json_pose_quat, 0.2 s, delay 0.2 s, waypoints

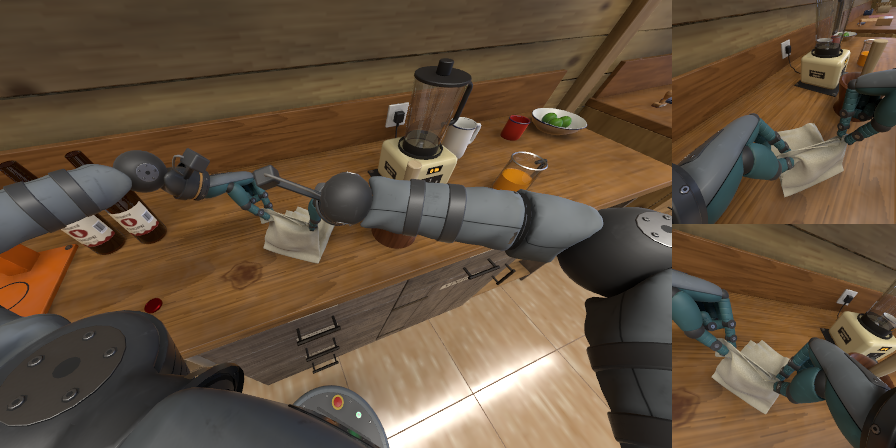R 389 214 125, -7 30 -95, 95 30 2, 0, tips 15 38 126, 17 53 126, 6 45 63, -10 43 56, -22 42 51. L 373 326 121, 7 -50 -86, -99 -12 -1, 0, tips 15 -39 125, 19 -53 126, 6 -45 63, -10 -43 56, -22 -42 51. Camera 124 37 489, 59 28 -76, 43 -90 0
{"right": {"position": [0.389, 0.214, 0.125], "rotation": [0.121, -0.582, -0.797, -0.102], "gripper": 0.000, "thumb": [0.015, 0.038, 0.126], "index": [0.017, 0.053, 0.126], "middle": [0.006, 0.045, 0.063], "ring": [-0.010, 0.043, 0.056], "little": [-0.022, 0.042, 0.051]}, "left": {"position": [0.373, 0.326, 0.121], "rotation": [0.170, 0.721, -0.641, 0.202], "gripper": 0.000, "thumb": [0.015, -0.039, 0.125], "index": [0.019, -0.053, 0.126], "middle": [0.006, -0.045, 0.063], "ring": [-0.010, -0.043, 0.056], "little": [-0.022, -0.042, 0.051]}}

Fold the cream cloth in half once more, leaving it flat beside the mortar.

{"right": {"position": [0.456, 0.212, 0.075], "rotation": [0.069, -0.567, -0.820, -0.036], "thumb": [0.017, 0.054, 0.120], "index": [0.019, 0.038, 0.121], "little": [-0.021, 0.042, 0.051]}, "left": {"position": [0.440, 0.325, 0.071], "rotation": [0.231, 0.719, -0.637, 0.154], "thumb": [0.016, -0.054, 0.120], "index": [0.019, -0.038, 0.120], "ring": [-0.010, -0.043, 0.055], "little": [-0.021, -0.042, 0.051]}}
